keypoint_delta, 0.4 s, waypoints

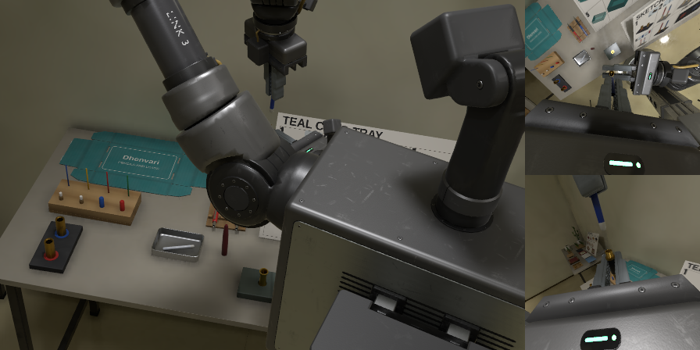R 67 773 1024, -72 0 69, 69 1 72, 10. L 79 675 1018, 9 99 8, 59 1 -81, 6. Base. Camera 1950, 6 65 76, 100 -9 0

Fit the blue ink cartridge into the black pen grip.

R502501503502500503496500497 L502501503497500504502500497 B456500500
